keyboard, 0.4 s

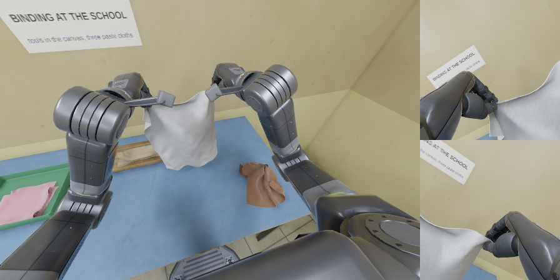R 19 225 430, -29 80 53, -22 -59 78, 0, tips 15 39 126, 21 52 126, 4 52 127, -12 47 121, -27 49 110. L -182 226 374, -2 80 60, 22 59 -78, 0, tips 15 -38 125, 22 -48 125, 4 -49 125, -12 -47 121, -27 -49 109. Base. Camera 673, 0 73 69, 100 0 0

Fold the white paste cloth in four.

-
